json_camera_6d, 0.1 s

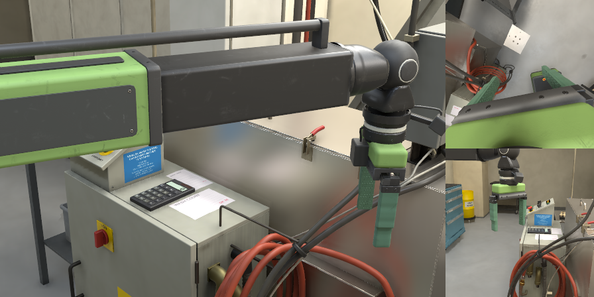R 244 115 953, -1 92 39, -1 39 -92, 110. Camera 1687, 1 -92 -39
{"arm": {"position": [0.244, 0.115, 0.953], "rotation": [1.000, 0.015, -0.003, -0.009, 0.386, -0.923], "gripper": 0.110}}

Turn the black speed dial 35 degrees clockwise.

{"arm": {"position": [0.244, 0.115, 0.955], "rotation": [1.000, 0.015, -0.003, -0.009, 0.386, -0.923], "gripper": 0.110}}
